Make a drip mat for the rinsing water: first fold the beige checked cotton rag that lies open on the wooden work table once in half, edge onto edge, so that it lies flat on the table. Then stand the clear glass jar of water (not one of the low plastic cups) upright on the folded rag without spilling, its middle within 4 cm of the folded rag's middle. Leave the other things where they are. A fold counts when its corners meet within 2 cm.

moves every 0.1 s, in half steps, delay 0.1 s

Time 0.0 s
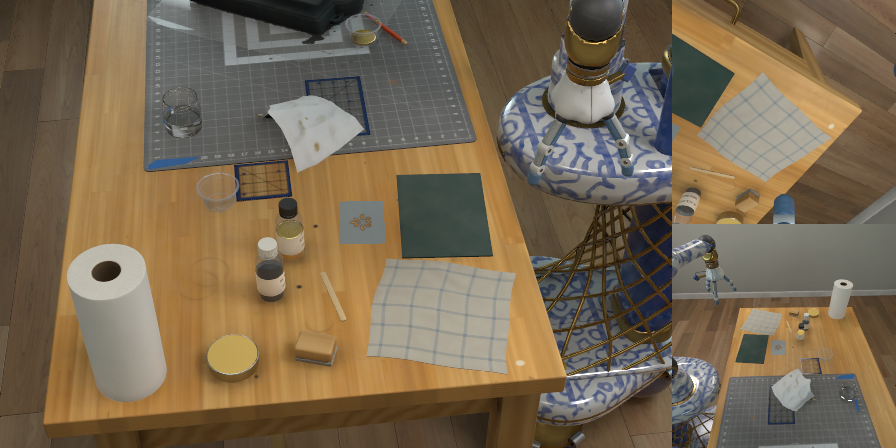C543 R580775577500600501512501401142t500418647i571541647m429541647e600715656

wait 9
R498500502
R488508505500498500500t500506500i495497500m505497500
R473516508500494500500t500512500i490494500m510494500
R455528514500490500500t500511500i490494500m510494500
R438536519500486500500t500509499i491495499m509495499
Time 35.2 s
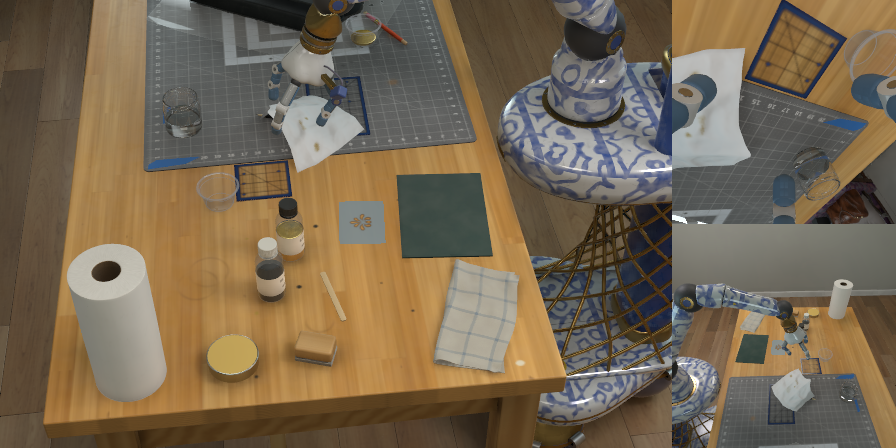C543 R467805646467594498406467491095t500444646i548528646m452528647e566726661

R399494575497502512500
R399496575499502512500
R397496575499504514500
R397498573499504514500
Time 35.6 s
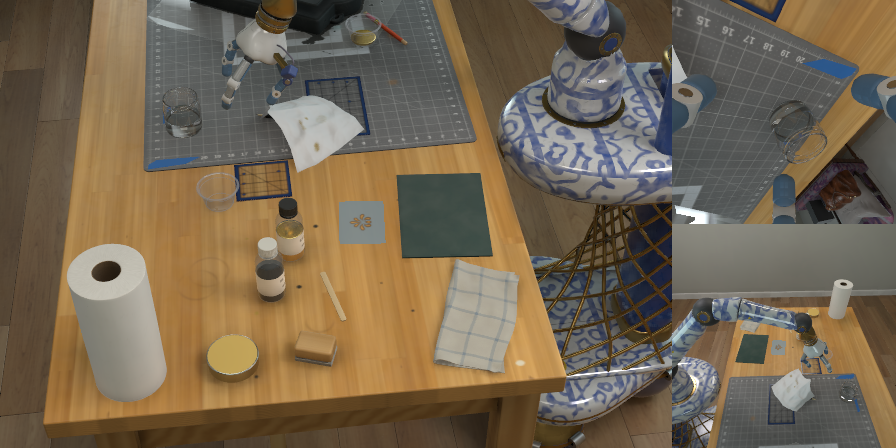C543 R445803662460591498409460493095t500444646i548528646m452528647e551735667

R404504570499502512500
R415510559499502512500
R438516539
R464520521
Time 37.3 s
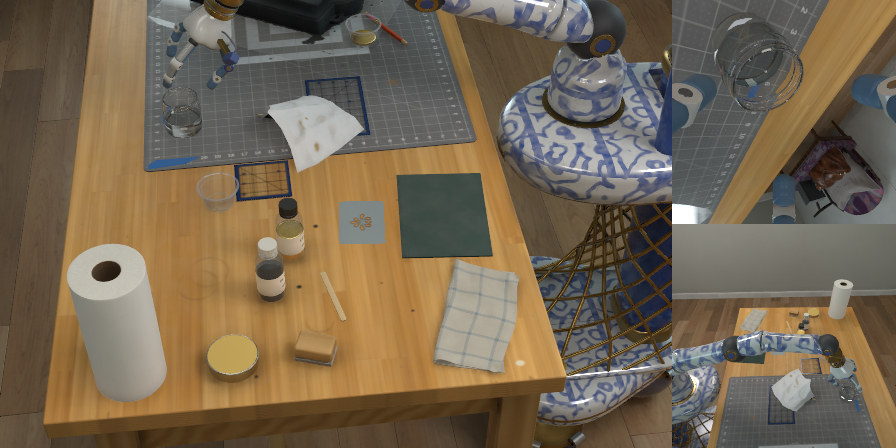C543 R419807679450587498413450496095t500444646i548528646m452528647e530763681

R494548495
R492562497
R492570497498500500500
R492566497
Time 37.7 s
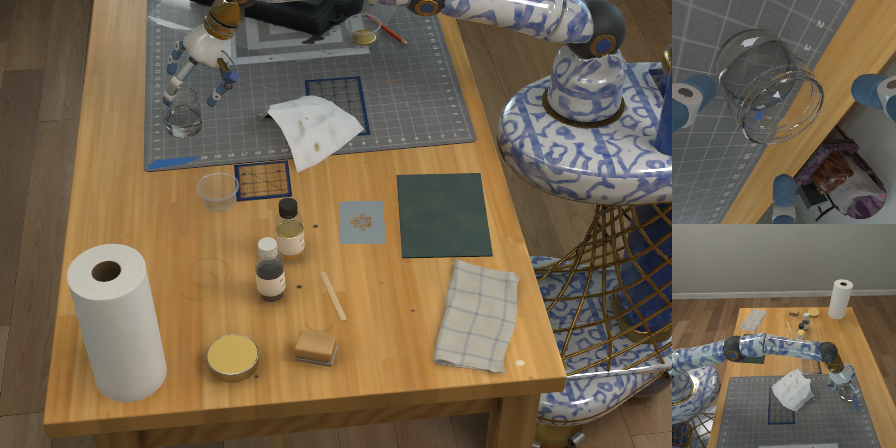C543 R418819679451587498413451496095t500444646i548528646m452528647e530764679

R494550497
R496536500
R498516500
R500504500
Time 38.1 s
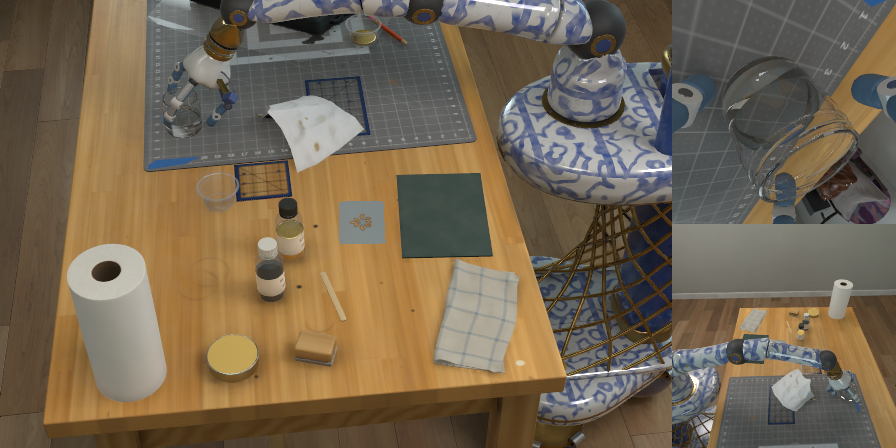C543 R416829678451587497413451496095t500444646i548528646m452528647e529769679

hold
hold
Rt500502500i497499500m502498500
Rt500508500i492496500m507496500
Rt500511500i489494499m510494499
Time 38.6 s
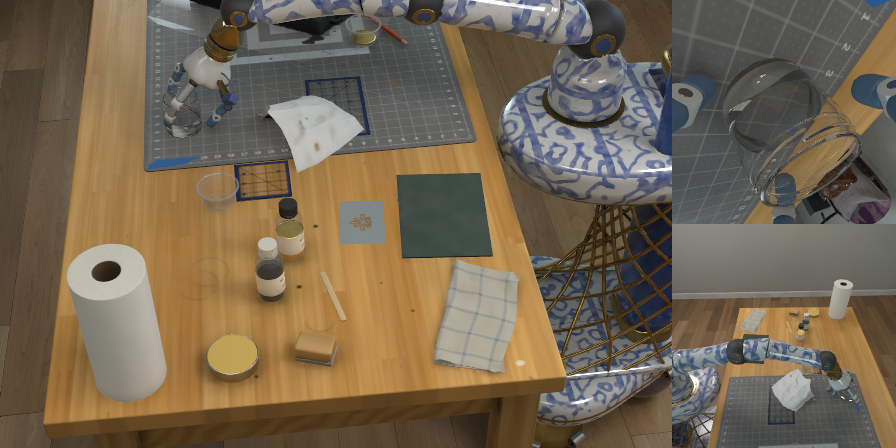C543 R416829678451587497413451496095t500445646i548528646m452528647e529769679

Rt500510498i490494496m511494496
Rt500511493i490494491m511494492
R500500500t500511489i494496495m502499500
Rt500510497i492496501m508496501
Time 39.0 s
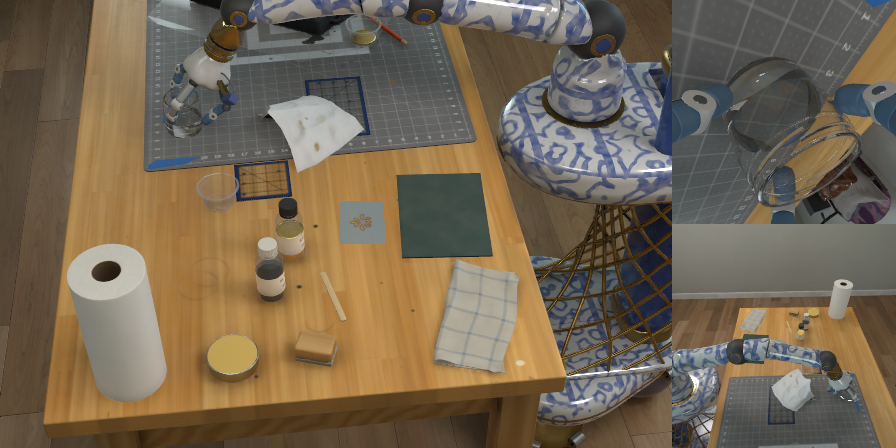C543 R416829678451587497413451496072t500456644i538521643m461522643e529769679

Rt500511503i482491500m519490498
Rt500516502i473484493m531483489
Rt500518498i469483489m531483488
Rt500520495i470485488
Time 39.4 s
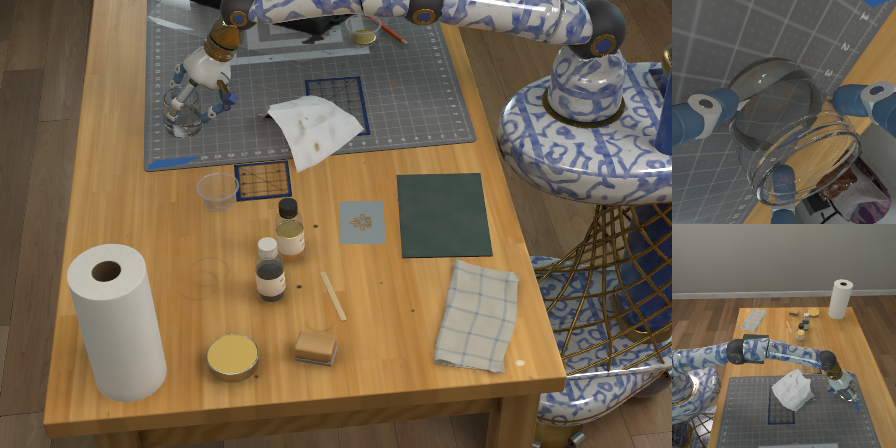C543 R417828678451587497413451496068t500460644i537521644m462521645e529769679

Ri469486489
Rm531485489
Rm531486489
hold
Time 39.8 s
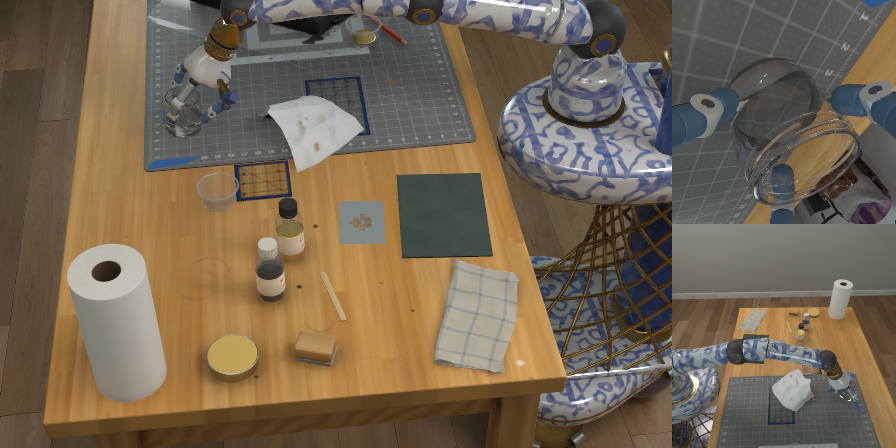C543 R417828678451587497413451496067t500460645i537520644m462520645e529769679

R498502502
R500490502t500519495i470487489
R502474500
R508448497
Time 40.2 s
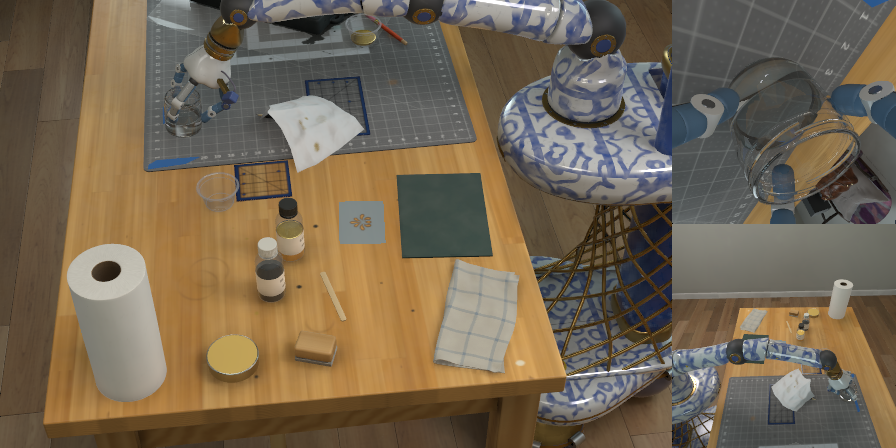C543 R417828678451587497413451496067t500460645i537520644m462521645e529768679

R519428494500498502500i469487489m531487489
R536420483500496500500
R551422470500492498500
R568438458502490496500i469488489
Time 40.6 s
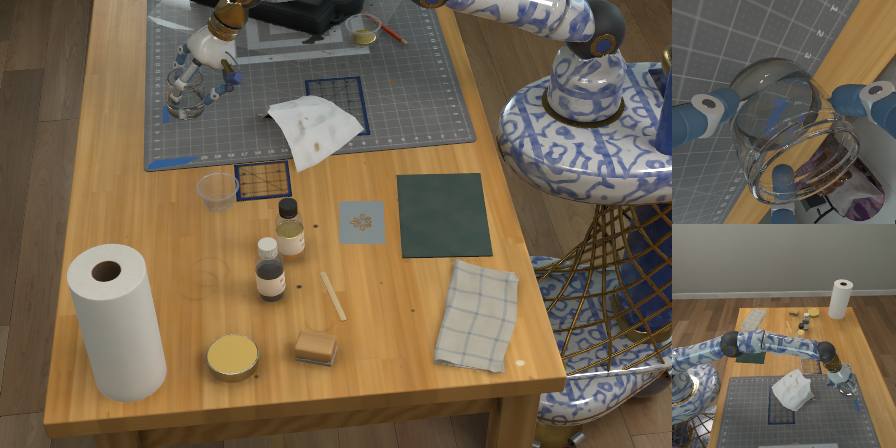C543 R421815677451587496413450495067t500461645i537520644m462521645e533757678

R579460449502488496500e567410464
R585478441502486496500
R588490439500484496500
R588496439500484496500
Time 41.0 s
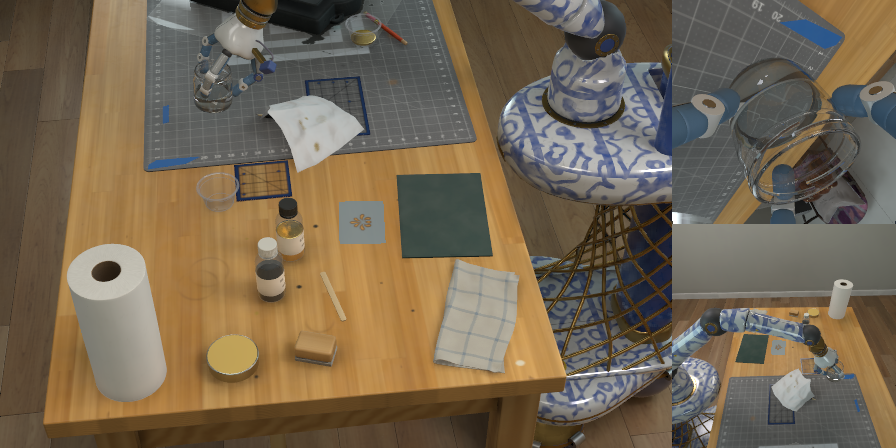C543 R437805666452588493413452487067t500461645i537521644m462521645e547738671

R586500439501484494500i469489489m532488489
R586500437503484494500
R586498437503486494500
R588498437501486494500
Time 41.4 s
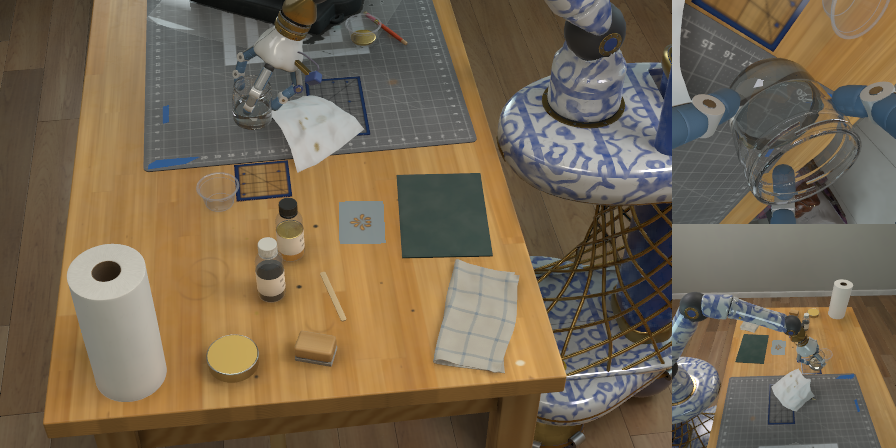C543 R456805653456589488414454476067t500461645i537521644m462521645e562726669

R586500437501484494500
R584500435500484496500
R584498433500484496500t500517496
R582498433500482496500
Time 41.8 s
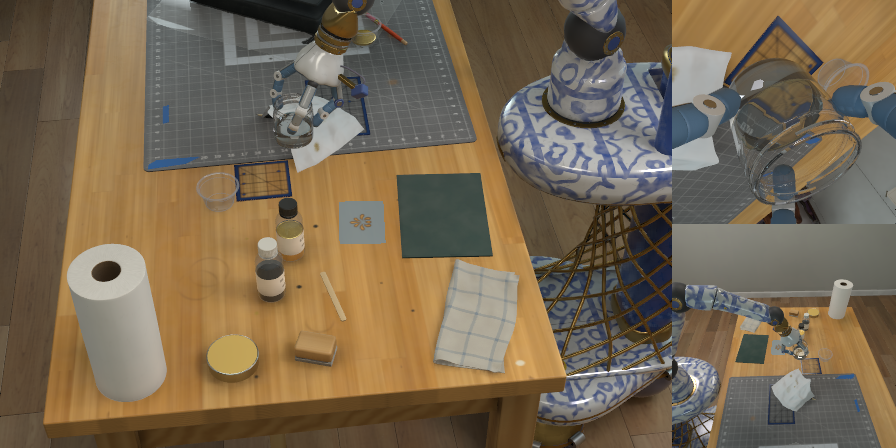C543 R475805640460590484416457466067t500461645i537521644m462521645e574719668

R578500431500482496500
R577500426500482496500
R575500424500482496500
R573502424500480498500i468489489m533489488
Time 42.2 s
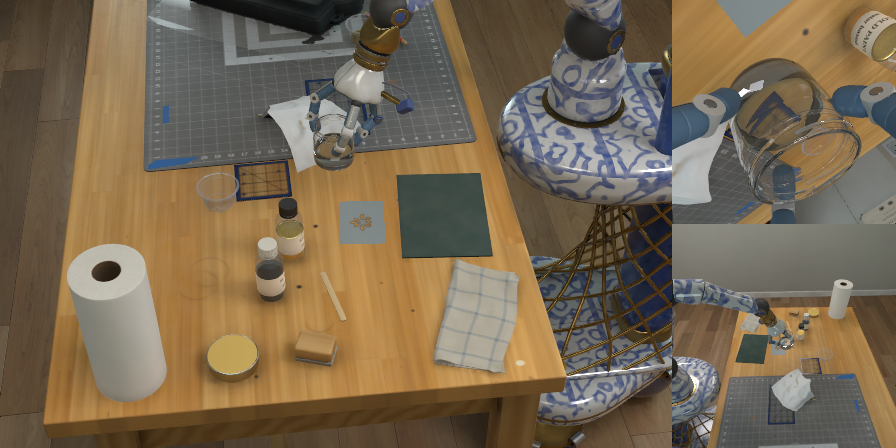C543 R493805625464591480421458455067t500461645i537521644m462521645e583715668

R571502422500480498500
R569502420500480498500
R567502420500480498500
R563502417500478500500
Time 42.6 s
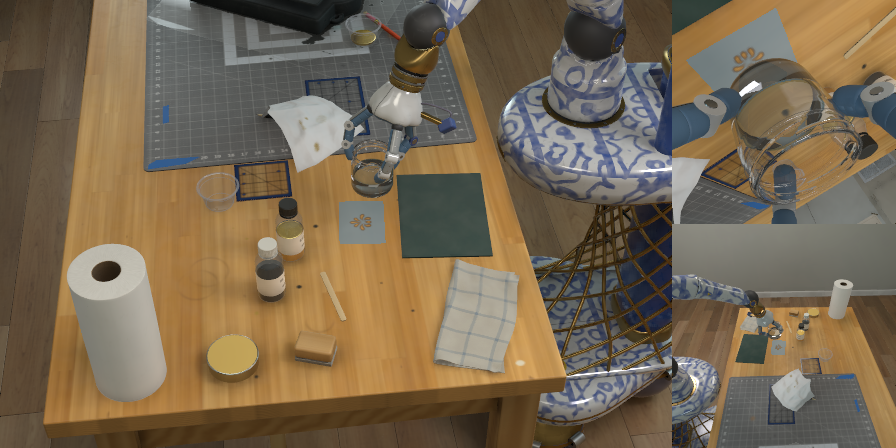C543 R508806608468592475428460444067t500461645i537521644m463522645e588714667

R562502415500478500500
R560504413500478498500t500515495i467490488
R560504413500478498500e505510466
R560502413498478500500e507510464
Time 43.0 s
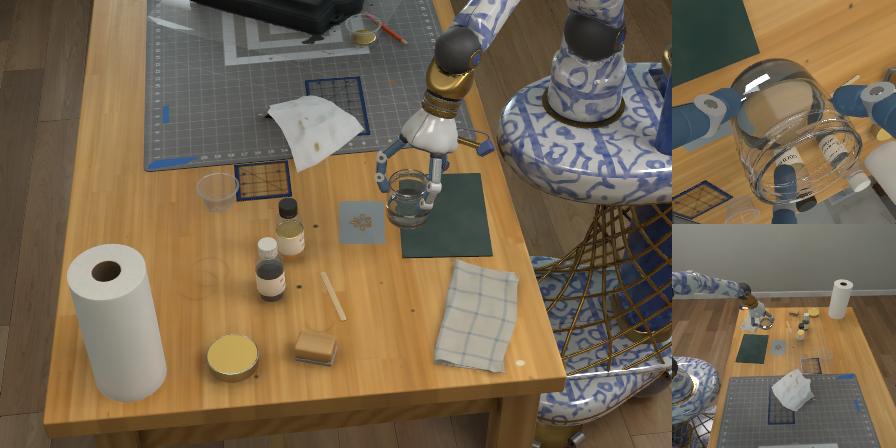C543 R522807589473592471437460433067t500461645i537522644m463522645e590715662

R562504413498478500500
R560508415498478500500
R557516417498478500500
R553530422500478500500
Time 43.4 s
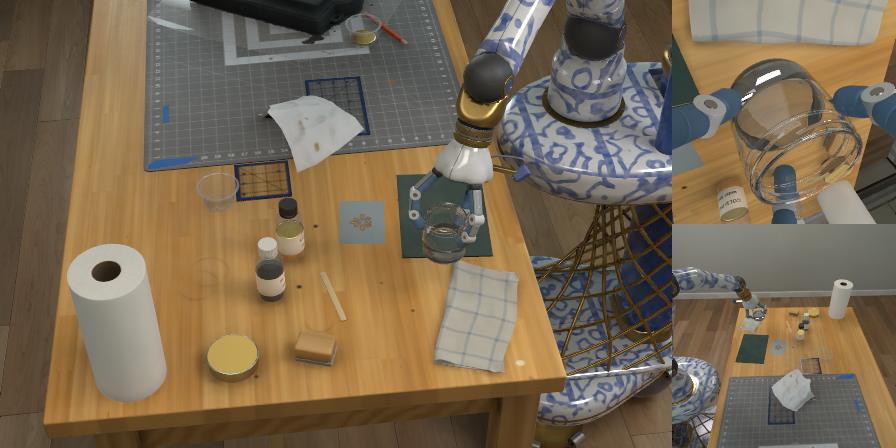C543 R536809570478592467449460424067t500462645i537522644m462522645e591718653

R548544432500482500500
R534554451498488500500
R521558472498492500500t500514496m533489488
R509548489
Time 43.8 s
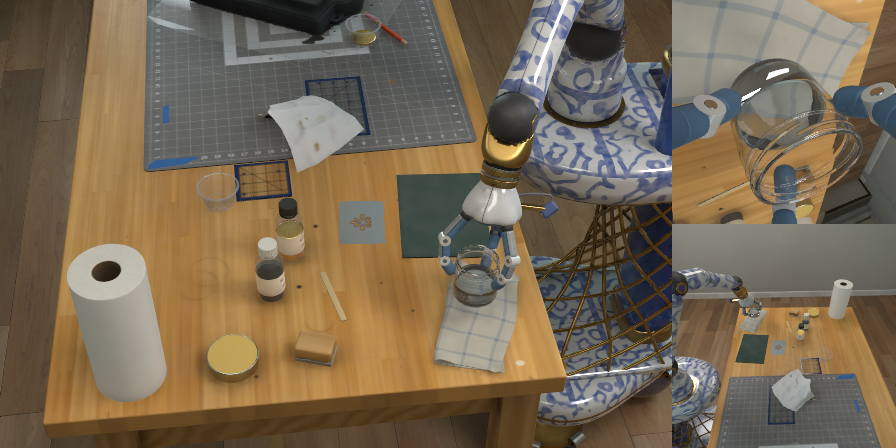C543 R546818556483592465460461417067t500462645i537522644m462522645e590724643

R502534498
R500516500
R500504502
hold
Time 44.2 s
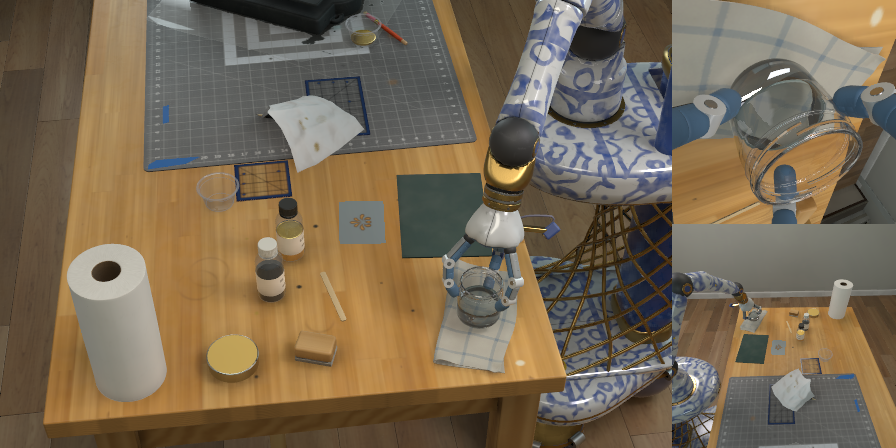C543 R547826554483592464461460417067t500462645i537522644m462522645e588727640

hold
R500498500t500513496i467491488
R500502500
R500506500
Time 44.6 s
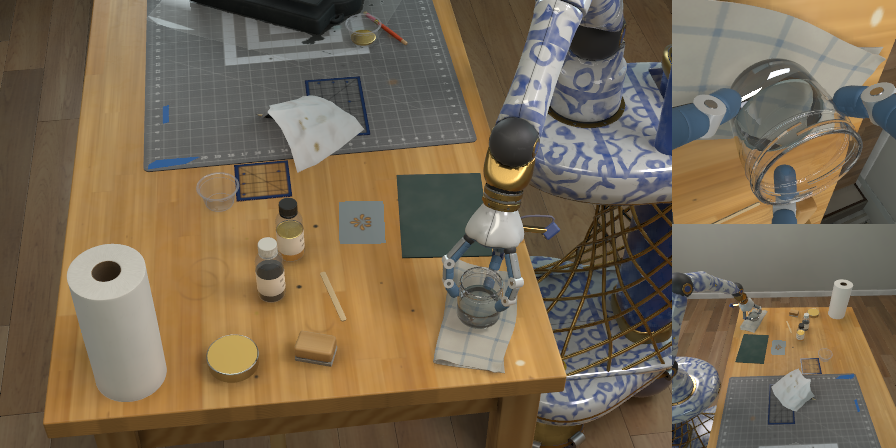C543 R547826554483592464461460417067t500462645i537522644m462522645e588727640

R500508500
R500508502
R500508502
R500508502
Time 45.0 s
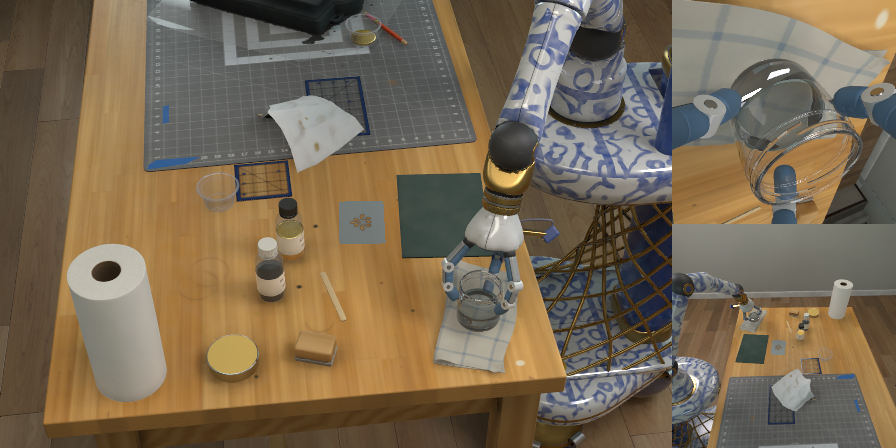C543 R547828554483592464461460417067t500462645i537522644m462522645e588727639

R502508500t500512497m534490488
R500498500
hold
R500498500
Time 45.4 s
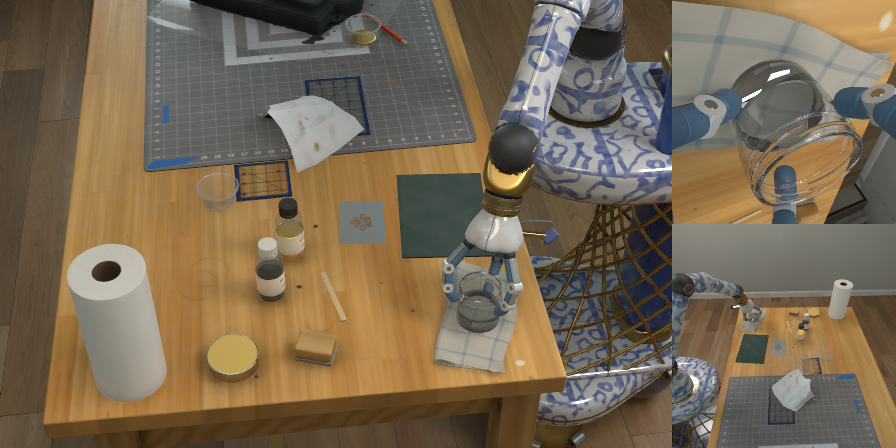C543 R547829554483592464461460417068t500462645i536523644m462522645e588727639

Rm534490488
hold
hold
R500500500t500508498i476492493m525492493
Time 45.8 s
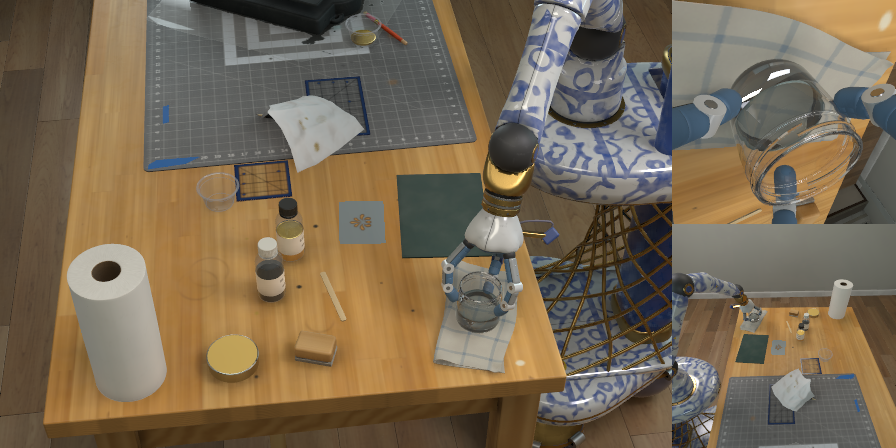C543 R547829554483592464461460417068t500462645i536523644m462522645e588727639

Rt500502500i493498499m508498499
Rt500499501i500500501m500500501
Rt500499501i501501502m499501502
Rt500498501i501501502m499501502
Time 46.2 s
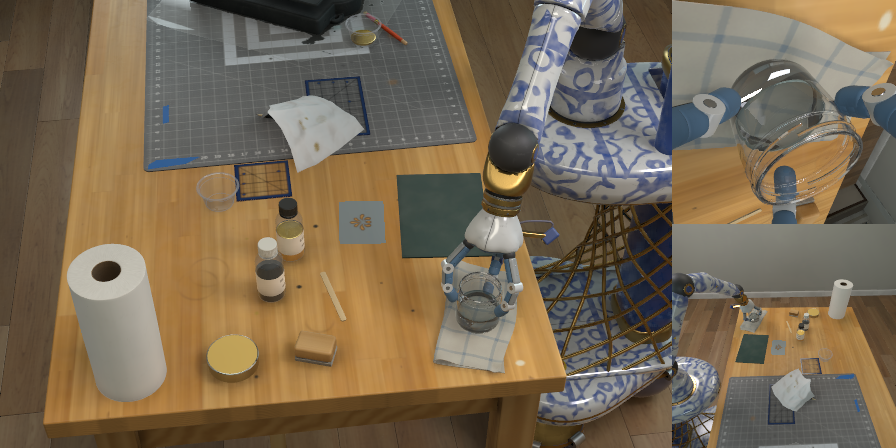C543 R547829554483592464461460417070t500460646i538523645m461523645e588727639

Rt500498501i501501501m499501501
Rt500493500i505503500m496503500
Rt500489500i507503500m494503500
hold
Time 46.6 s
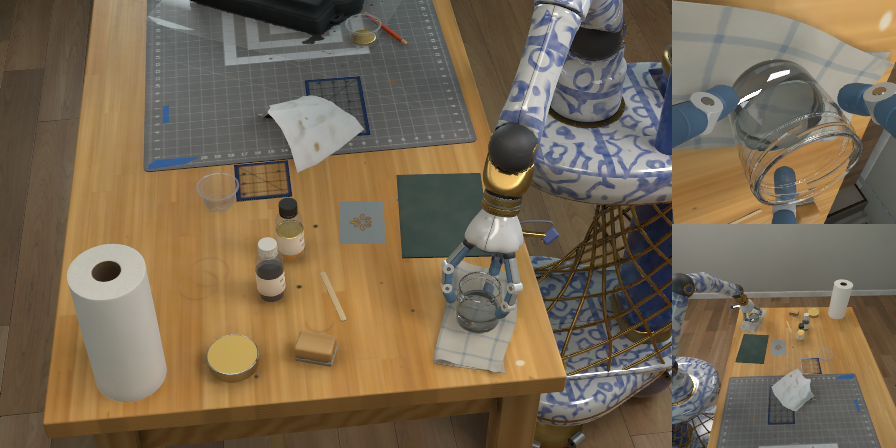C543 R547829554483592464461460417076t500457647i540525647m458525647e588727639

Rt500494500m497501500
Rt500497500
Ri501500500
R500496500
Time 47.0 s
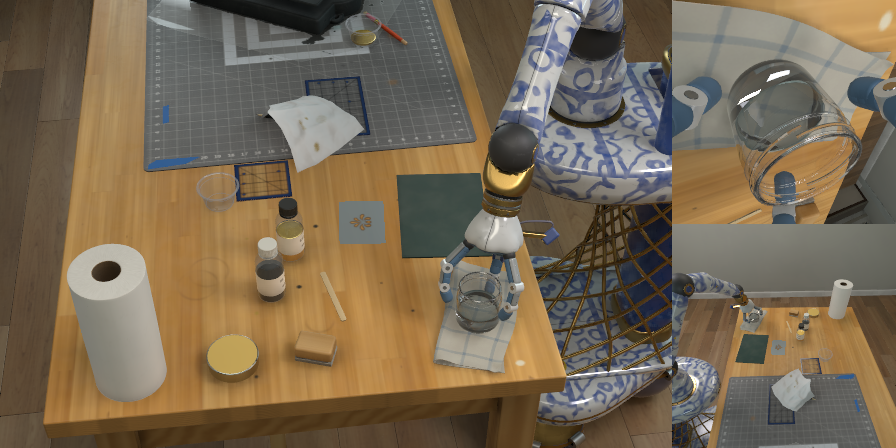C543 R547829554483592464461460417090t500447647i546527647m453527647e588727639

R500484502
R500468502
R502446500
R502430500
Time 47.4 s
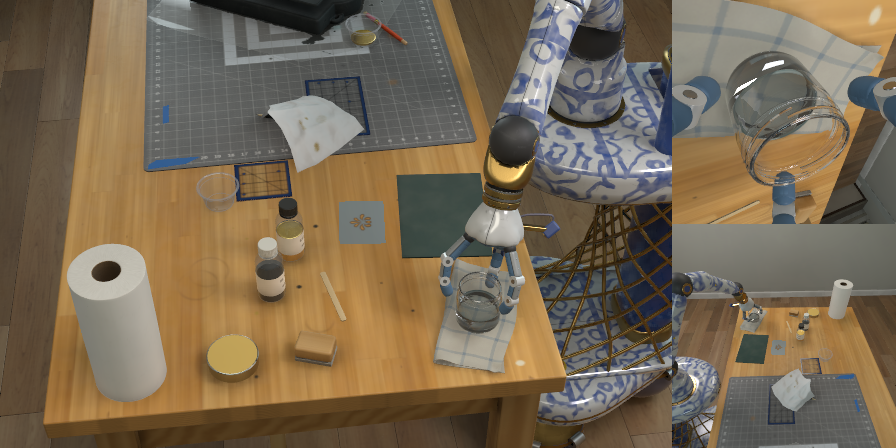C543 R547824554483592464461460417091t500447647i546527647m453527647e588726640

R502422502
R501420506
R505420512
R510424521
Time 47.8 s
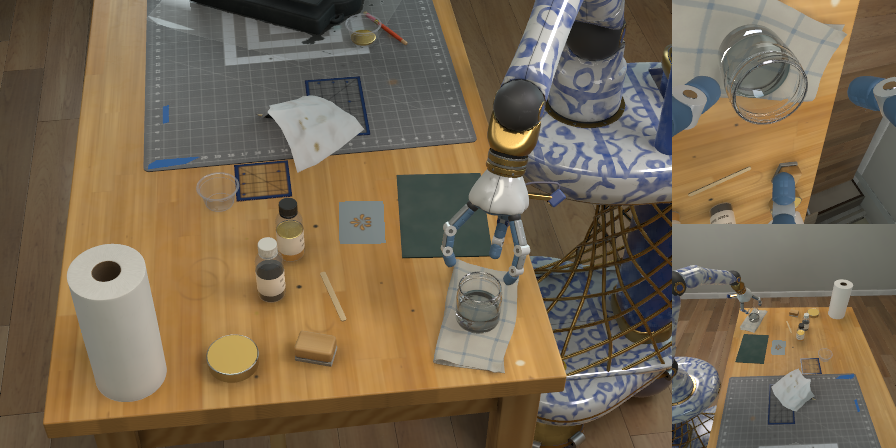C543 R548807555483592464461460417091t500447647i546527647m453527647e591722646

R513432531
R515442533
R513458529
R510474521
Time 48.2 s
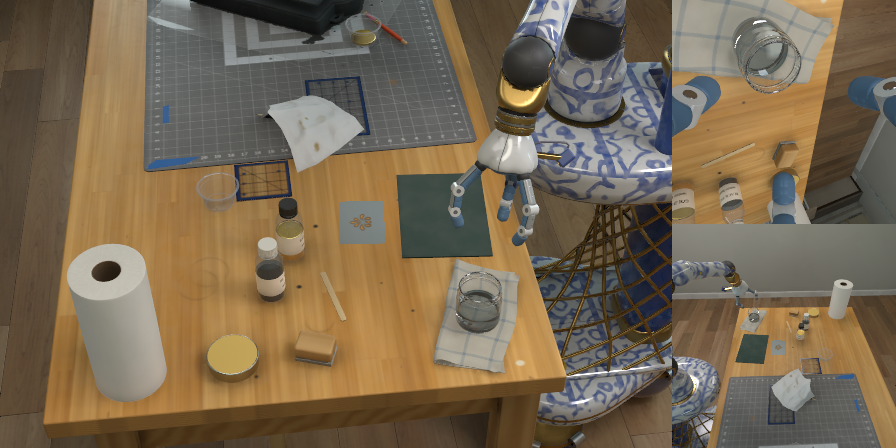C543 R550793561483592463461460417091t500447647i546527647m453527647e594717655

hold
R502498502
R500500500
hold
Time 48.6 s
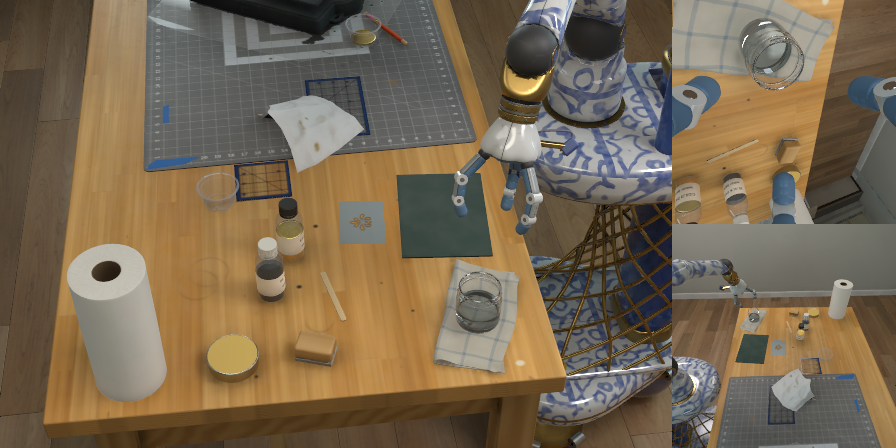C543 R551791563483592464461460417091t500447647i546527647m453527647e596715658

hold
hold
hold
hold
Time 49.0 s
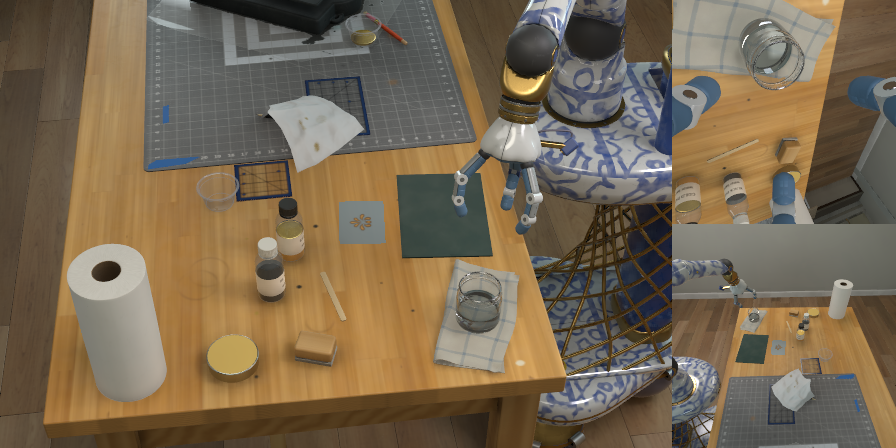C543 R551791563483592464461460417091t500447647i546527647m453527647e596715658

hold
hold
hold
hold
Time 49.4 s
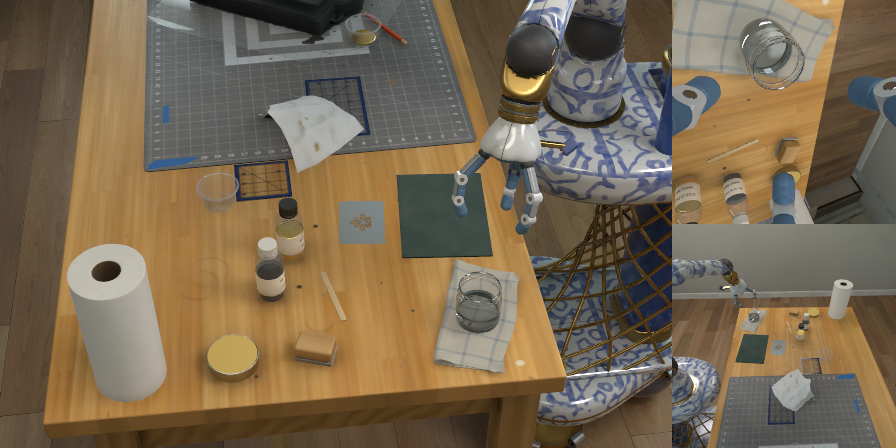C543 R551791563483592464461460417091t500447647i546527647m453527647e596715658

done
